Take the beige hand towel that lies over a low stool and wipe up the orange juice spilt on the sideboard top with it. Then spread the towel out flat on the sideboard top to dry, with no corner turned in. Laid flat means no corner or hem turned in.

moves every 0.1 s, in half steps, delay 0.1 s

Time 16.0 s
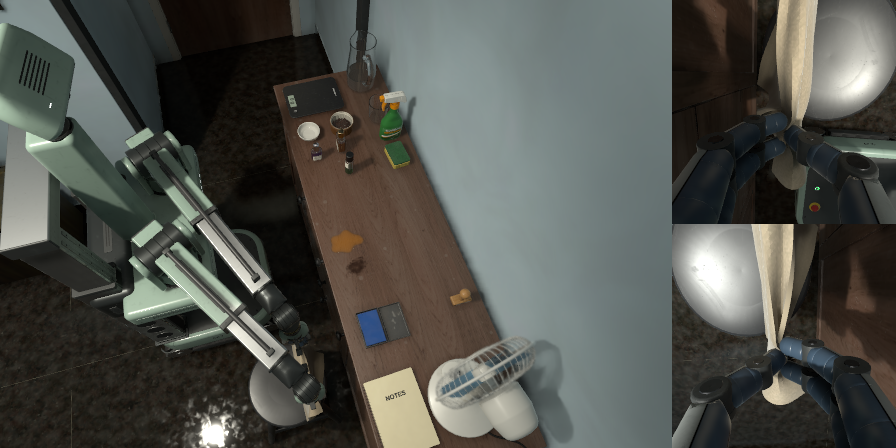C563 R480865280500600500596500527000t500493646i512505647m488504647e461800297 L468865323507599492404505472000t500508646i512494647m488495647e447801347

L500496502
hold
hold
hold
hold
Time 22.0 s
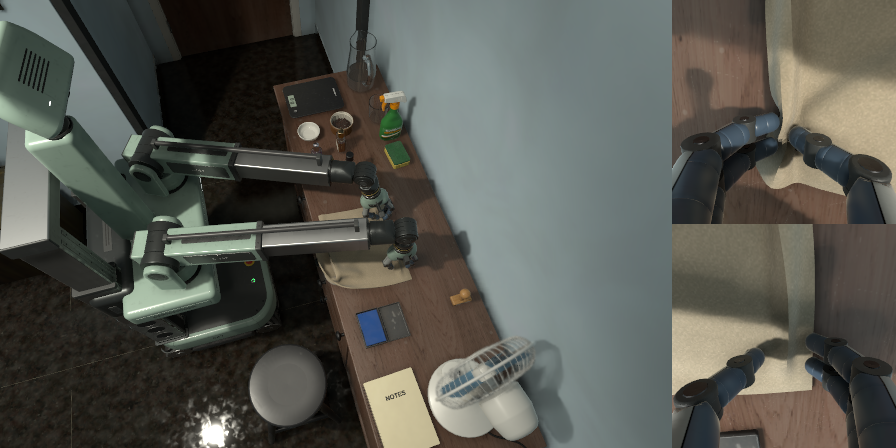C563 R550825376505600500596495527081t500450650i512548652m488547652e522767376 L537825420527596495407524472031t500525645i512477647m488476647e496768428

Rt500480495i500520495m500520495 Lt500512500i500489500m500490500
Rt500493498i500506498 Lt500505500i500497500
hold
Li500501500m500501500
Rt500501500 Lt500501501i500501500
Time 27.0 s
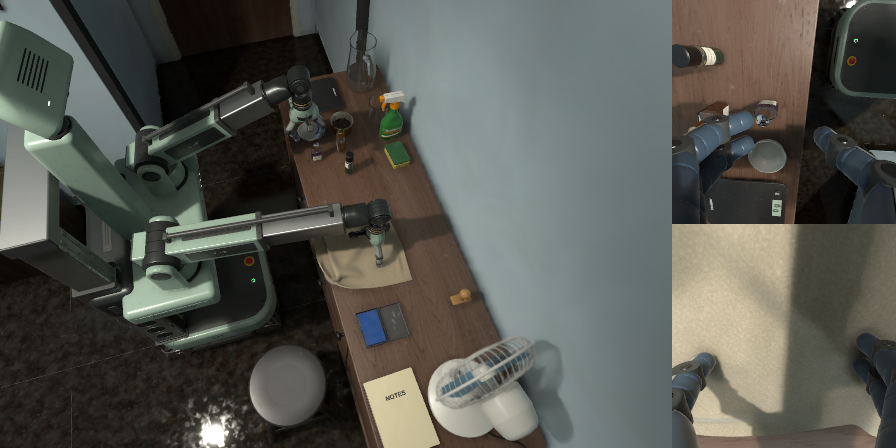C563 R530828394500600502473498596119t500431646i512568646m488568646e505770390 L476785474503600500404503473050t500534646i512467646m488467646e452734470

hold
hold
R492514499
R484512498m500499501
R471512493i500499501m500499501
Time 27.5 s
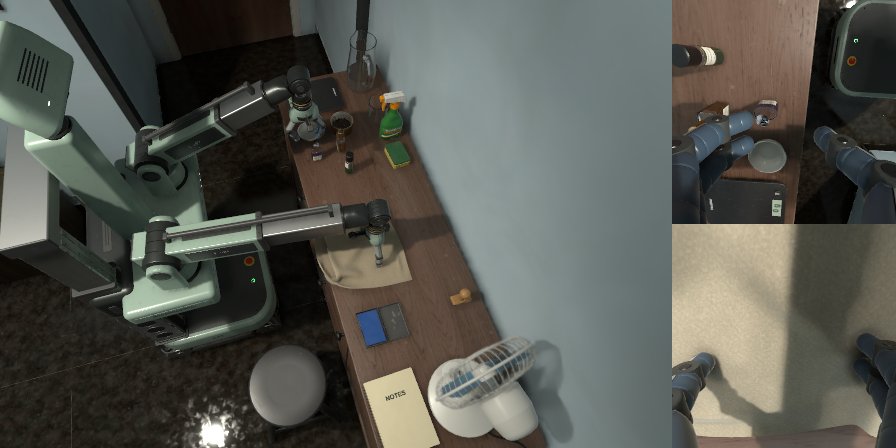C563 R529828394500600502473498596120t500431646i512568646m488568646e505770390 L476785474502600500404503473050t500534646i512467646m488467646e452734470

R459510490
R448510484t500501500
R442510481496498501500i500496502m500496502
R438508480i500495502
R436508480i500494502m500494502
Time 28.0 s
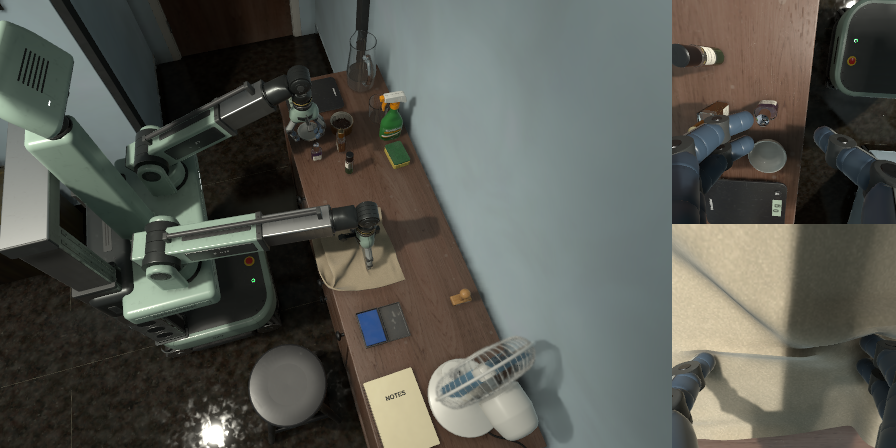C563 R521828392500600502473498596122t500432645i512570646m488571646e497770388 L476785474502600500404502473050t500534646i512467646m488467646e452734470

R436508480
R436510480i500494502m500494502
R440510480i500494502m500494502
R444508481i500494502m500494502
R456508485i500494502m500494502
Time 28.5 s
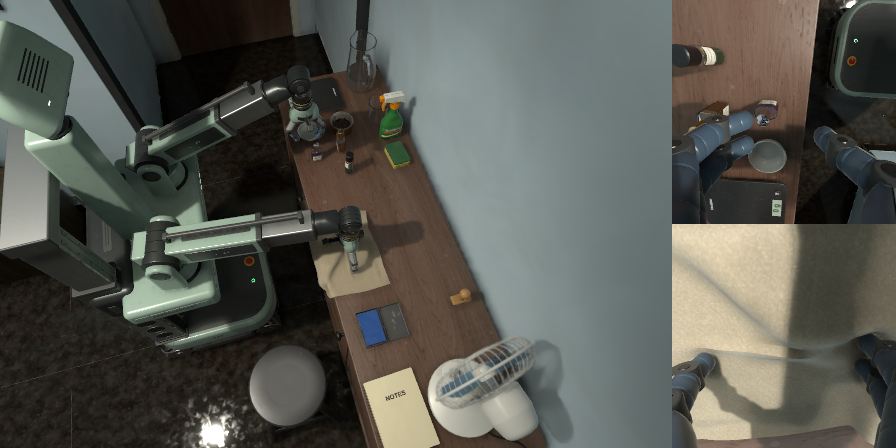C563 R508828389500600503473497596120t500431645i512569646m488569646e485770385 L476785474502600500404502473050t500534646i512467646m488467646e452734470

R467510489i500494502m500494502
R479510493
Rm500494502
hold
Ri500494502m500494501
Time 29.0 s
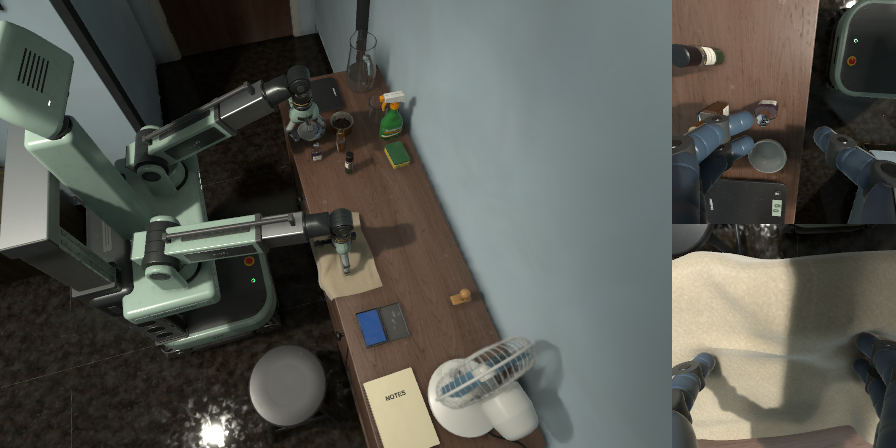C563 R503828387500600503473497596119t500431645i512568647m488568647e479770383 L476785474502600500404502473050t500534646i512467646m488467646e452734470

hold
Rm500494501
hold
Ri500494501
Rt500502500m500493501
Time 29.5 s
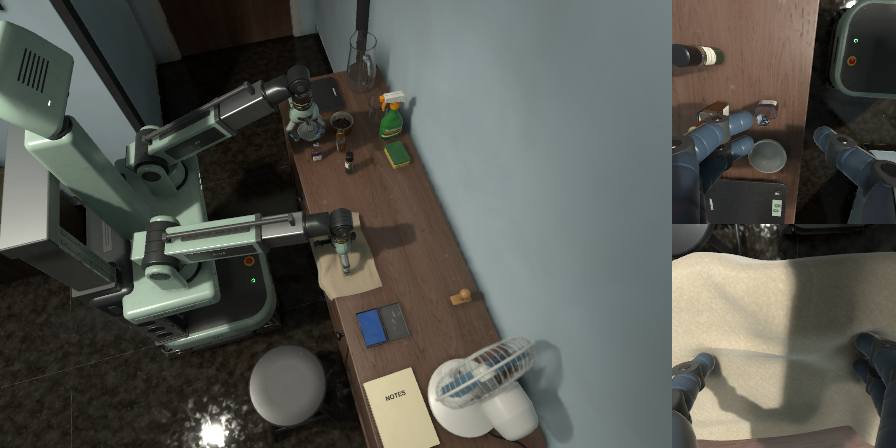C563 R503828387499600503473497596119t500431645i512567647m488567646e479770383 L476785474502600500404502473050t500534646i512467646m488467646e452734470

R498504498t500512500i500487500m500486500
R498496498
R501482496494502499500t500511500i500487500m500486500
R505466493496506499500t500506500i500487501m500486501
R513452484496514499500t500504500i500486501m500486501
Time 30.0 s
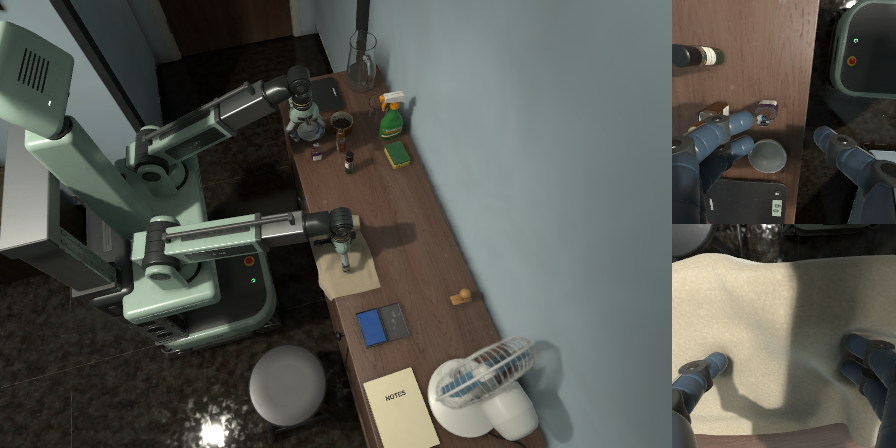C563 R503826387499600501473499596093t500444645i512554646m488553646e479768383 L476785474502600500404502473050t500534646i512467646m488467646e452734470

R520448475498524500500t500504500i500487500m500486500
R525454470498534500500t500506500i500488500m500488500
R529464468498542500500t500508500i500488500m500489500
R528476474500546500500t500509500i500495500m500495500
R527484480500546500500t500510500i500495500m500495500 L503500496
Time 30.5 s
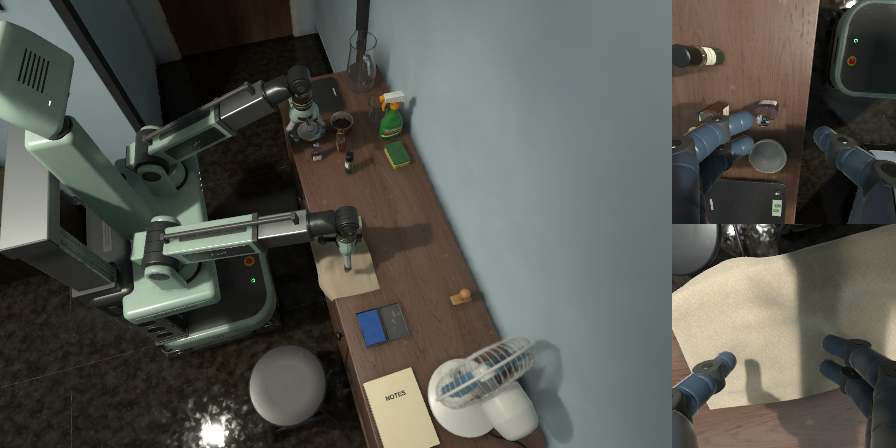C563 R508818381500600500497500600066t500453645i512537647m488536646e484761379 L476785474502600500404502473050t500534646i512467646m488467646e452734470

R527488484500548500500t500509500i500496500 L511500481
R527490486498548500500t500502500i500499500m500499500 L525502459
R527492486498548500500t500517497i500485497m500486497 L543506432
R525492486500548500500t500505500i500499500m500499500 L557508408500500502500
R525492486500548500500t500503500i500498500m500499500 L568510391
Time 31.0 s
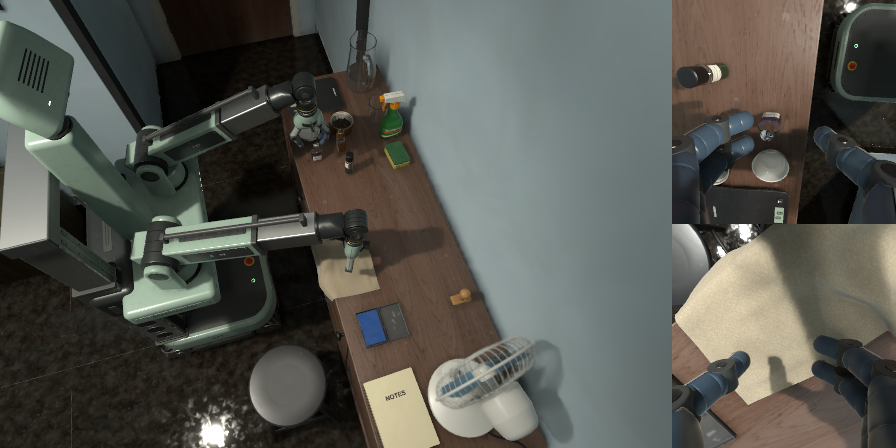C563 R513816378499600500528500596045t500467645i512529646m488528645e488760377 L480785466502600501404502473050t500534646i512467646m488467646e455735466

R525492486500548500500t500497501i500505501m500506501 L573508382
R527492486500548500500 L574510380500500502500
R527490486500548500500 L574510380
R526490488500548500500 L568516387
R524490488498546500500i500501500 L565522399498500500500
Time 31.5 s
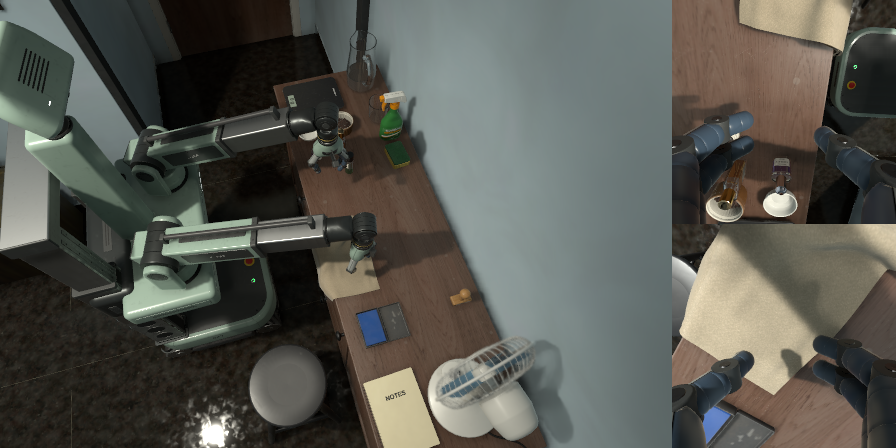C563 R519814374499600500562500578049t500466645i512532646m488532646e495758374 L497788439500600501404500473050t500534646i512467646m488467646e473736441

R524492488498546500500 L556532414
R524492488498548500500 L548542429
R524492488500548498500 L542550440
R525490486500548498500 L539552445
R525490486500546500500 L539554447
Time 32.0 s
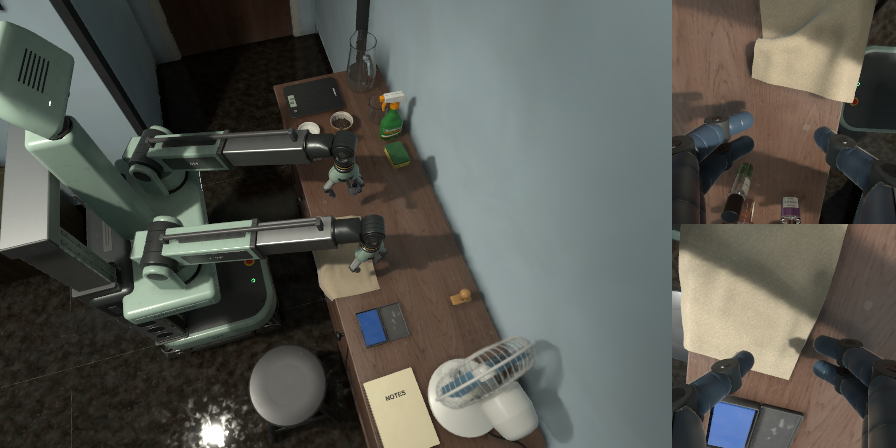C563 R524813372500600500585500552050t500466645i512533646m488532646e500757372 L507797424500600500404500473050t500534646i512467646m488467646e483743428

R524490488500544500500 L537554447
R520492491500538500500 L536554449
R515494494500530500500 L536552449
R509496495500518500500 L531542458
L523532469
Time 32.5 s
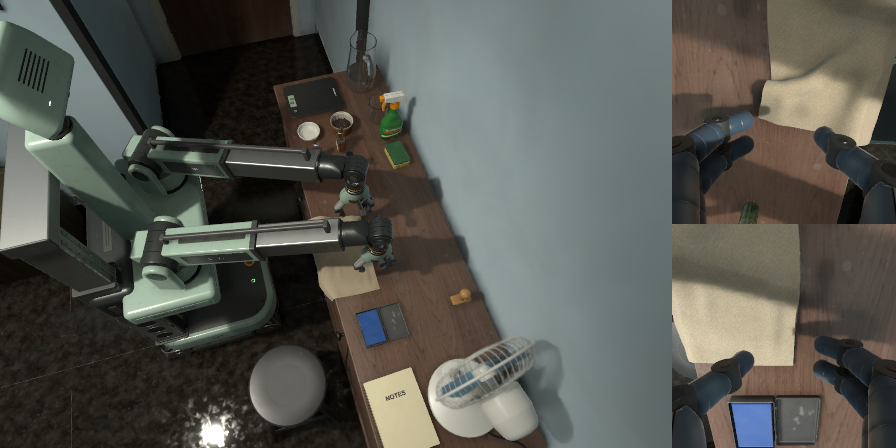C563 R528811369499600500596501529050t500466645i512533646m488532646e504755370 L515808413500600500404500473050t500534646i512467646m488467646e491752419

L513520480
hold
hold
R500498502
hold
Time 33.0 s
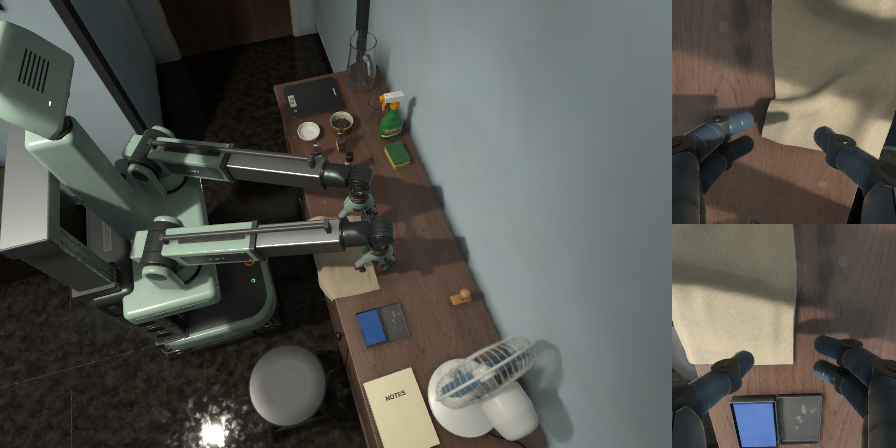C563 R529811369499600500596500528050t500466645i512533646m488532646e504755370 L517811410500600500404500473050t500534646i512467646m488467646e493755416

hold
R503508496 L503508496
R507522491502500498500 L508520489499500496500
R513544482507502497500 L516542478497500491500
R518560476509500497500 L521558471496500489500
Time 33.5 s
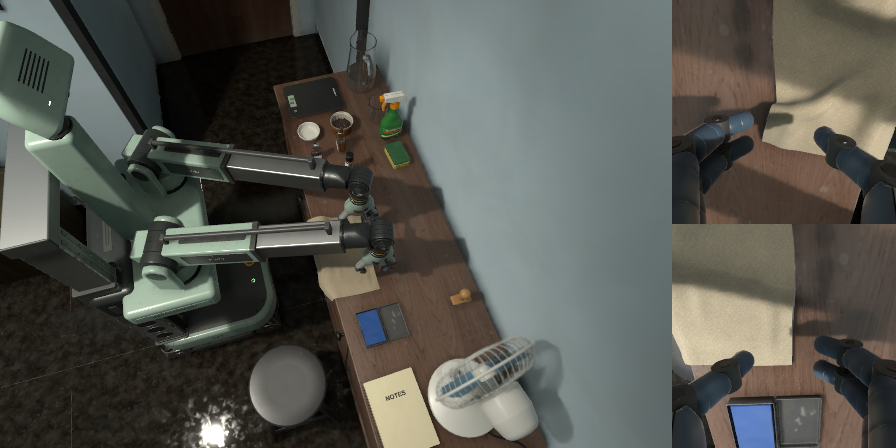C563 R530815368500600501596500528050t500466645i512533646m488533646e505758368 L518814408502600500404502473050t500534646i512467646m488467646e493757415

R518564476509500497500 L519564471496500489500
R515560482 L516560474495500491500
R508550489 L509548483497500493500
R501538494 L501540492
R496528497 L496528497
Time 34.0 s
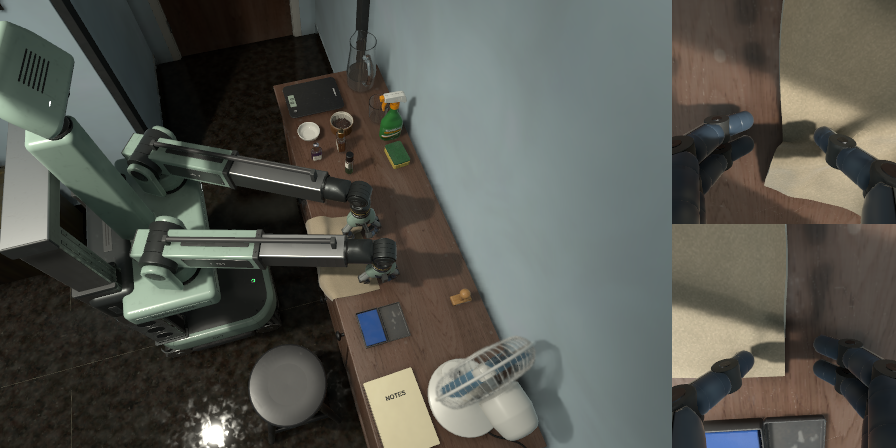C563 R532826364501600505596498528050t500466645i512533646m488533646e507767363 L521826403508600497404506473050t500534646i512467646m488467646e493766413

R492518497 L492520499
R483510495 L483510495
R473508492 L475508494500500502500t500501500
R463508490t500497501 L463506490499500504500
R455506487 L455506487t500505501
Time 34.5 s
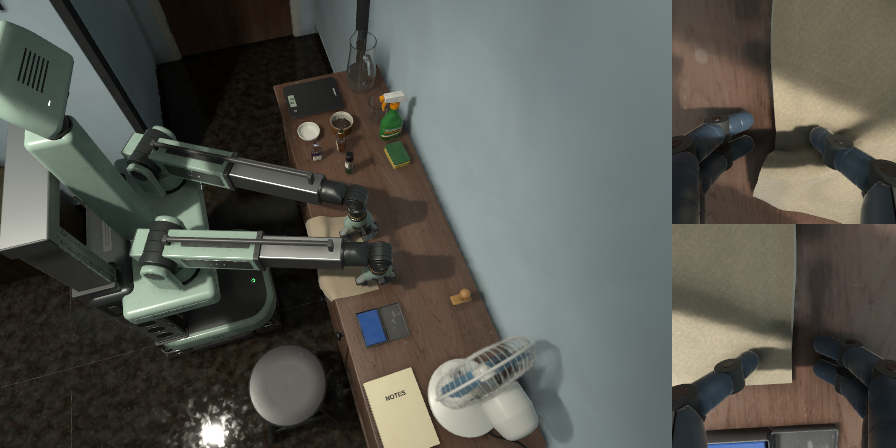C563 R530829363501600505596497528045t500470644i512533646m488533646e505770362 L518828403508600497404506473046t500530645i512467646m488467646e490770412

R452506486500500502500t500493502 L452506486499500504500t500506501
R450506486t500492502 L450506486499500504500t500507501
R450506486t500491502 L452506486499500504500t500508501
R452506486t500490502 L454506487499500504500
R461506488t500489502 L463506490t500508502
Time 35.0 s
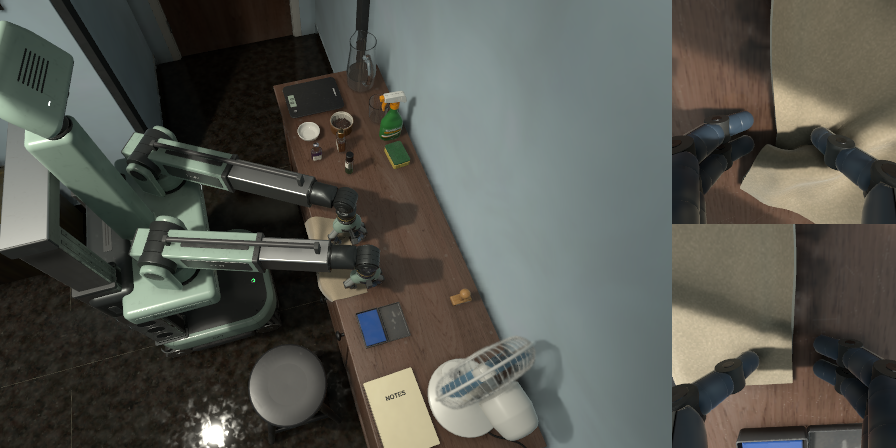C563 R519829361500600505596499528046t500469644i512533646m488533646e494770360 L508829400504600496404503473049t500533644i512467646m488467646e482770410

R471506491 L473504494500500502500
Rt500490502 L485504496
Rt500491502
L496506499
Rt500492502
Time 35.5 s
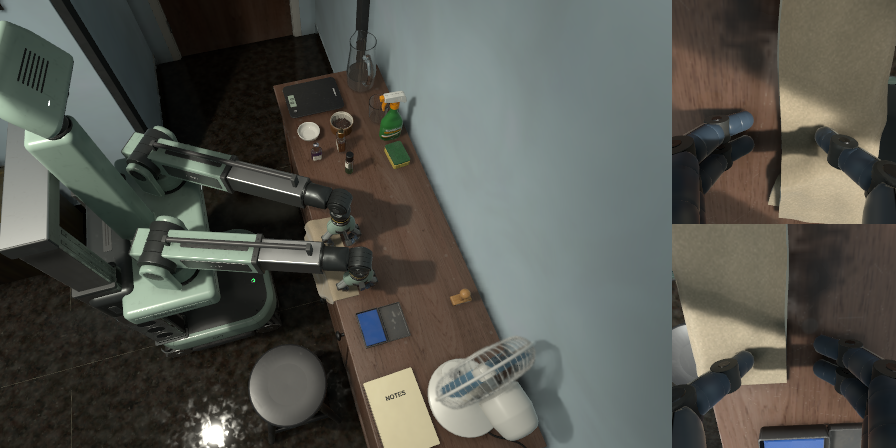C563 R516829359500600505596499528051t500465645i512533646m488533646e491770359 L504829399503600496404502473052t500535646i512467646m488467646e479770410

hold
Lt500504501
Rt500494501
R502508500 L504506501t500503501
R508508503t500495501 L508506503
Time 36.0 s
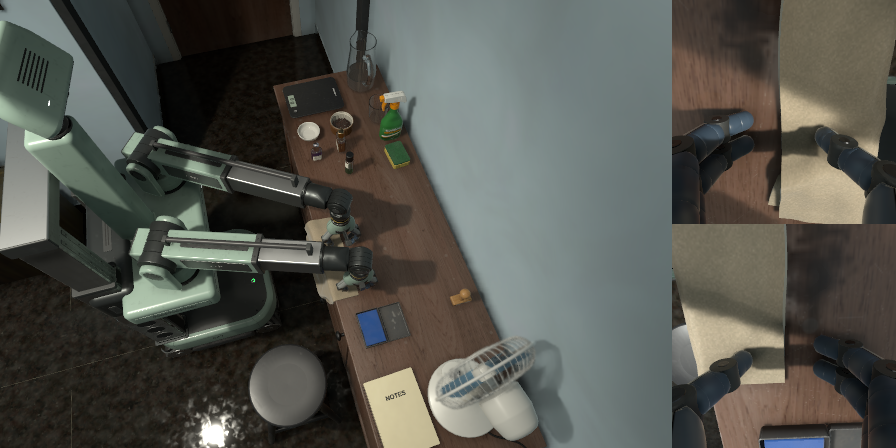C563 R516829359500600505596499528052t500464646i512533646m488533646e491770359 L504829399503600495404501473052t500535646i512467646m488467646e479770410

R517508505 L517506507501500496500
R527508508 L527506508
R537508512t500499500 L537504512501500494500t500499500
R543508513t500504500 L544506515503500494500t500496500
R546508515503500496500t500508500 L548504516503500492500t500493500
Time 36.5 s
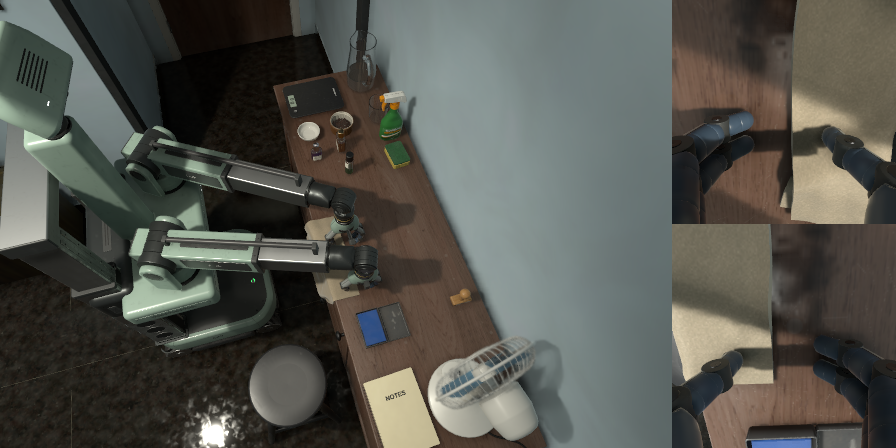C563 R521829361499600505596500527060t500456646i512533646m488533646e497770361 L509828400504600496404503473057t500541646i512467646m488467646e483770411

R548508516t500510500 L548504516503500492500t500492500
R548508516t500511499 L548504516503500492500t500491499
R548508516t500511499 L548506516503500492500t500491499
R546508515501500494500t500511499 L546506515t500492499
R542506515 L542504515501500492500
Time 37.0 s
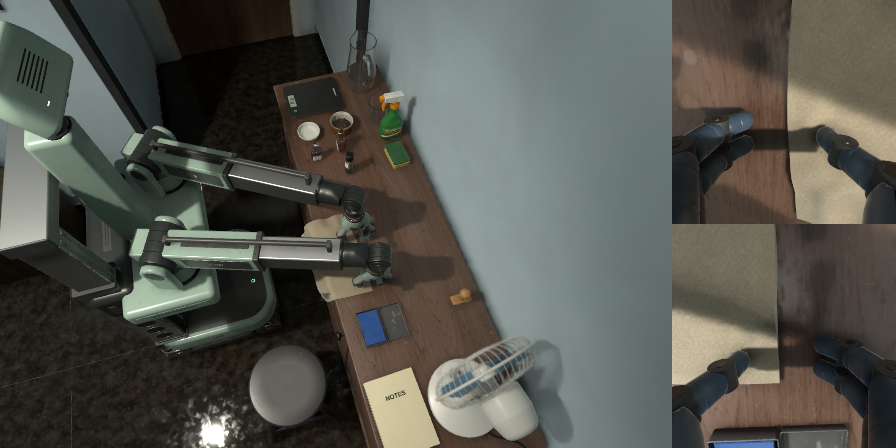C563 R529829363499600505596499527053t500463646i512533646m488533646e504770362 L518828402507600497404506473052t500535646i512467646m488467646e489770411

R535506512t500508499 L534504514t500494500
R525508510t500506500 L527504510
R515508506
L509506506t500498500
Rt500502500
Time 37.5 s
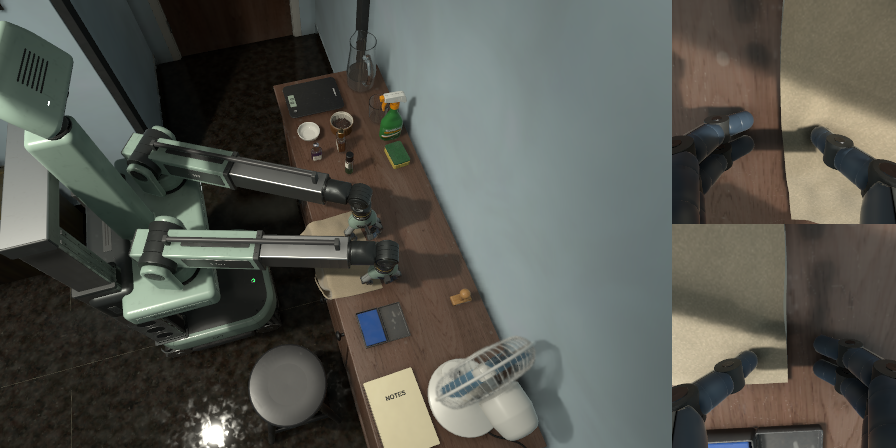C563 R534829365501600505596498527047t500469645i512533646m488533646e510770363 L523828404510599497404509473048t500532645i512467646m488467646e493770413

R504508503 Lt500499500
Rt500501500 Lt500499500
Lt500499500
L504504503t500500501
Rt500501501 L504498503t500501500
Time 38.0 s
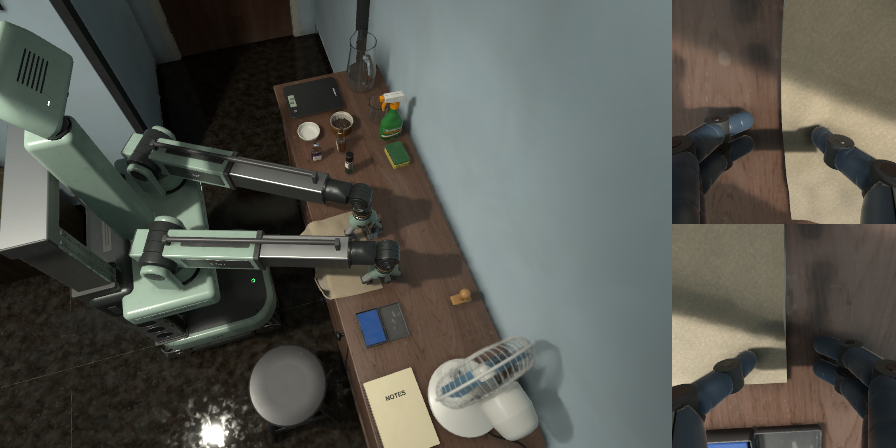C563 R535829365501600505596498527048t500468645i512533646m488533646e510770363 L523828404510599497404509473048t500532645i512467646m488467646e493770413

Rt500500501 L501490504
L494482513502500502500
L484478522503500507500
Rt500500501 L472484536504500513500t500501500
L467496543503500517500
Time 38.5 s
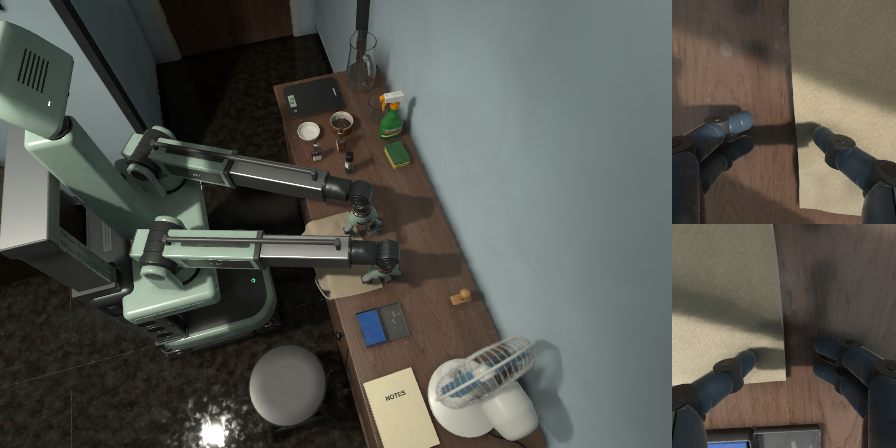C563 R535829365501600505596498527049t500467646i512533646m488533646e510770363 L521825407507600498404506473050t500533645i512467646m488467646e493767415

Rt500499500 L472510538504500515500
R502508502 L482520525
R502506502 L490522513
R500502502t500499501 L495518505
R497492504t500499501
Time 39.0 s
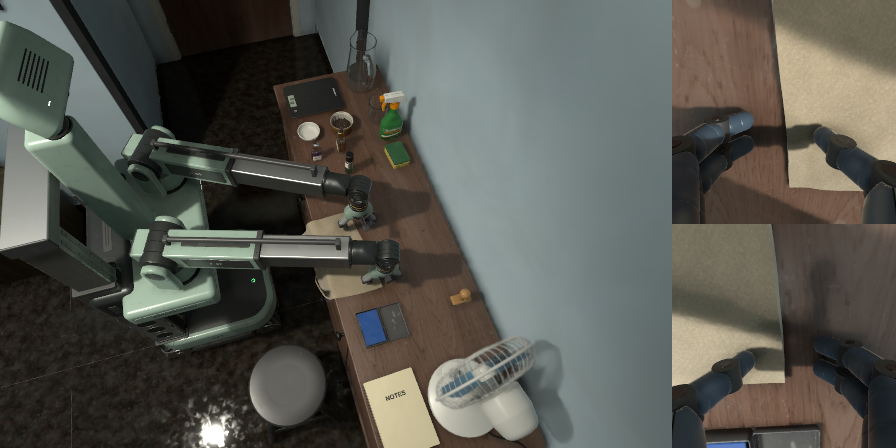C563 R535829365501600505596498527049t500466645i512533646m488533646e510770363 L517828412501600500404501473050t500534645i512467646m488467646e493770418

R495482507498500498500
R485480520496500499500
R475484532491500503500
R472498534491500503500 L500502502
R477510529491500503500
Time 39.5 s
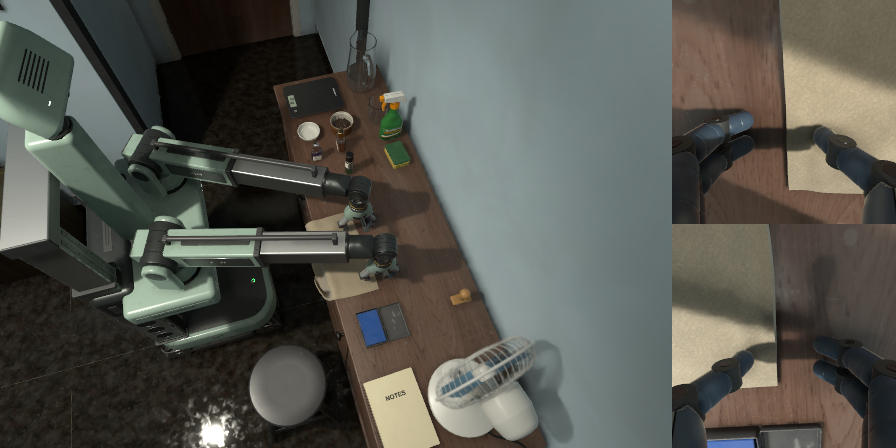C563 R532826368500600503596499527050t500465646i512533646m488533646e508768367 L517829412500600500404500473050t500534645i512467646m488467646e493770418

R485518516t500500499 L500502502500500500500
R493518509
R497512504
L500502500
hold
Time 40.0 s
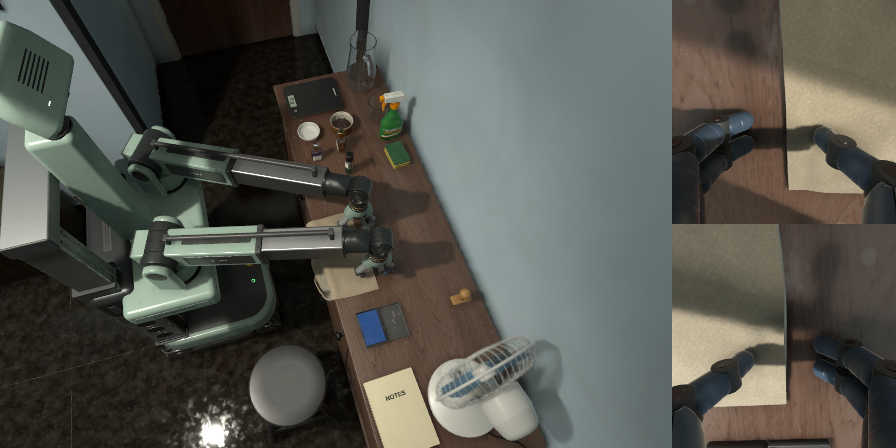C563 R530829371499600499596501528050t500466645i512533646m488533646e505770371 L517829412500600500404500473050t500534645i512467646m488467646e493770419

Rt500500501
hold
hold
hold
Lt500501501
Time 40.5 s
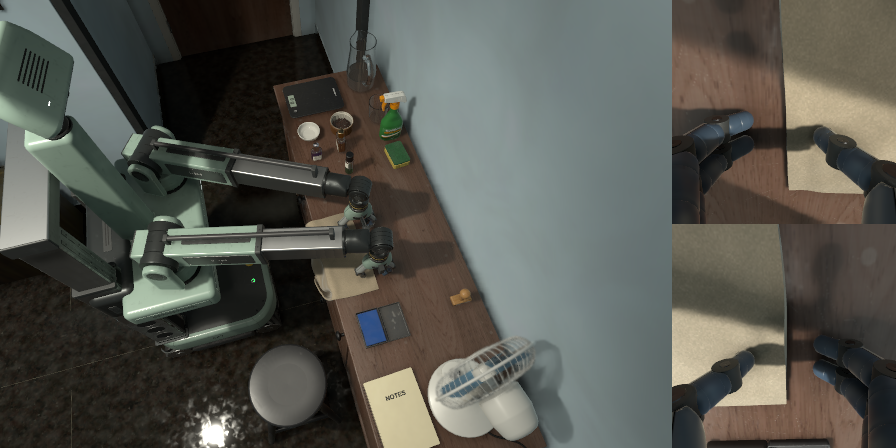C563 R530829371499600499596501528050t500466645i512533646m488533646e506770371 L517829412500600500404500473050t500534645i512467646m488467646e493770419

hold
hold
hold
hold
hold
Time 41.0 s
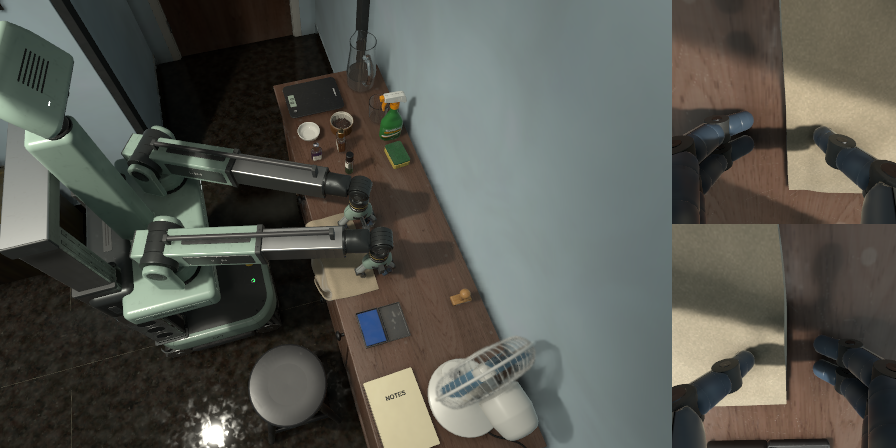C563 R530829371499600499596501528050t500466645i512533646m488533646e506770371 L517829412500600500404500473050t500534646i512467646m488467646e493770419

R498504502t500505500i500495500m500496500 L498502500t500495500i500505500m500505500
R496504499 L496502499
R494502499t500505500i500495500m500496500 L494502499t500494500i500505500
R494504499t500505500i500495500m500496500 L494502499t500494499i500505500m500505500
R494504499t500505500i500495500m500496500 L494502499t500494499i500505500m500505500
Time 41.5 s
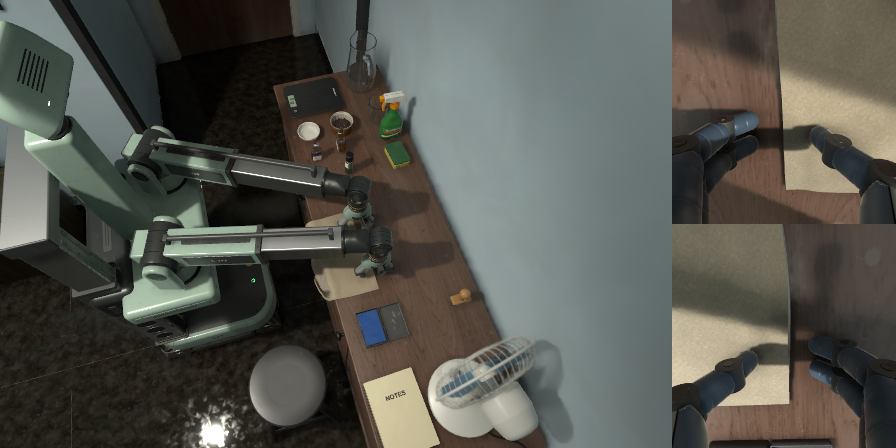C563 R529829371499600499596501528041t500470645i512527646m488528646e505770371 L516829412500600500404500473040t500529646i512472647m488472646e492770418

R494504499t500505500i500495500m500496500 L494502499t500494500i500505500
R494504499t500505500i500495500m500496500 L494502499i500505500m500504500
R492504499t500505500i500495500m500496500 L492502497t500496500i500505500m500504500
R492504499t500505500i500495500m500496500 L492502497t500495500i500505500m500504500
R492504499t500499500i500495500m500496500 L492502497t500495500i500505500m500504500
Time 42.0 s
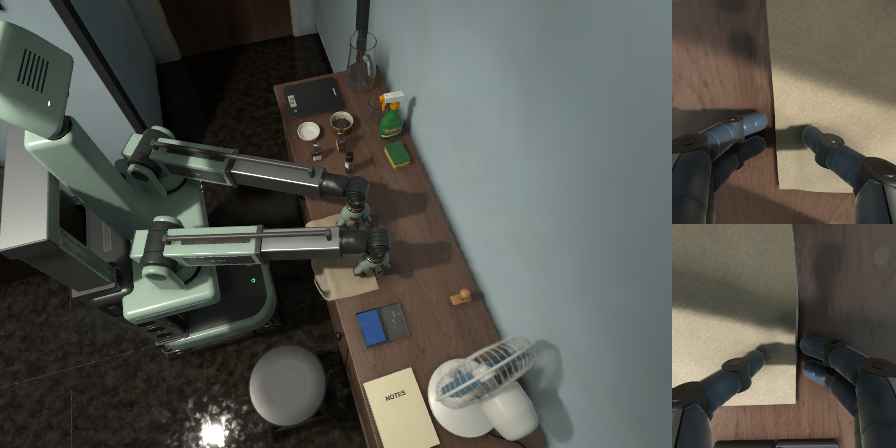C563 R528829370499600499596501528030t500475645i512521646m488523646e504770371 L515829412500600500404500473028t500523645i512479646m488477646e491770418

R494502499i500495500m500496500 L494500499t500495500i500505500m500504500
R494502499i500495500m500496500 L494500499t500495500i500505500m500504500
R492502499i500495500m500496501 L494500499t500495500i500505500m500504500
R490500498i500495500m500496500 L492500497t500495500i500505500m500504500
R490500498i500495500m500496500 L492500497t500495500i500505500m500504500
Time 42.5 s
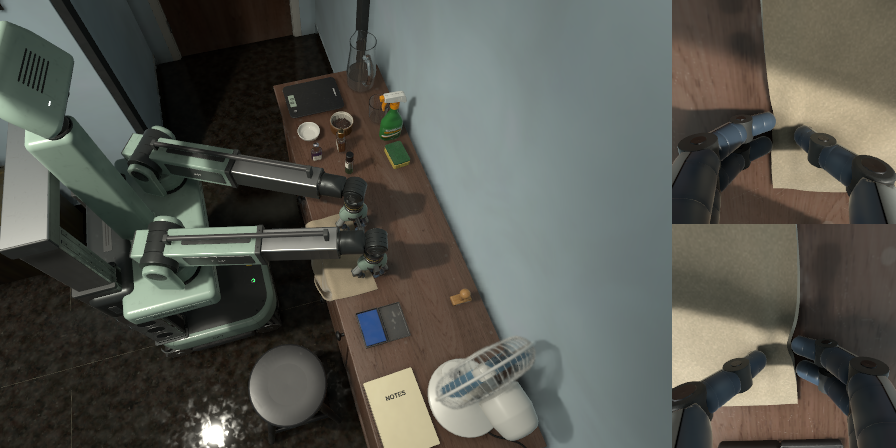C563 R526829370499600500596501528022t500476645i512514647m488517647e502770371 L513829411500600500404500473015t500517645i512486647m488483646e489770418

R490500496i500495500m500495500 L492500497t500495500i500505500m500504500
R492500497i500495500m500495500 L492498499t500495500i500505500m500504500
R492500497i500495500m500495500 L492498499t500495500i500506500m500505500
R494500499i500495500m500495500 Lt500495500i500507499m500499500
Ri500495500m500495500 Lt500494500i500508499m500499500
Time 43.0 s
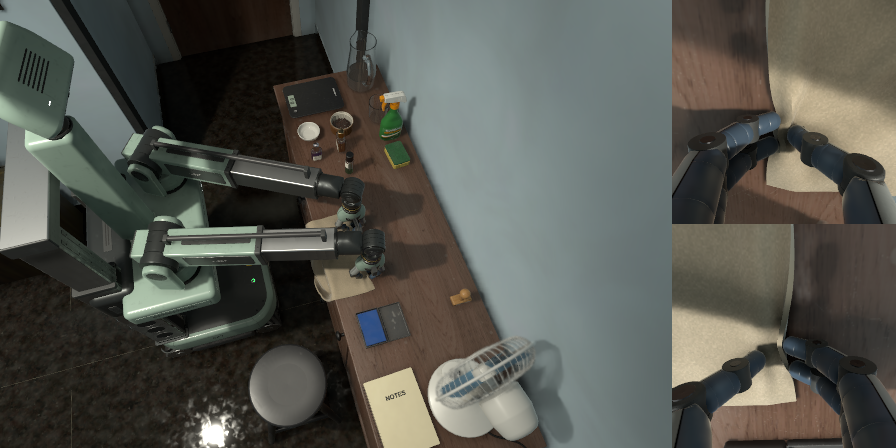C563 R525829369499600500596501527016t500476645i512507647m488511647e500770370 L511828411500600500404500473005t500511646i512489648m488488647e488770417

Ri500494500m500495500 Lt500492497i500509496m500505498
Rm500495500 Lt500478487i500522489m500519492
Rm500495500 Lt500467476i500531482m500529485
Rm500495500 Lt500464472i500533479m500529483
Rt500506499i500494497m500495498 Lt500465473i500532480m500527484
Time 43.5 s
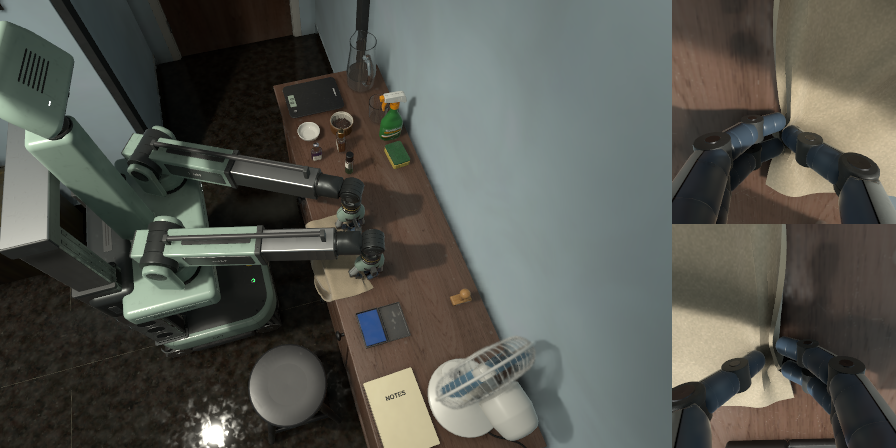C563 R524829369499600500596501527010t500475645i512501647m488504647e500770370 L511828411500600500404500473000t500507645i512494647m488493645e487770417

Rt500522492i500482490m500484491
Rt500535482i500473482m500475483
R500500500t500534480i500475482m500475483
L500500500
hold
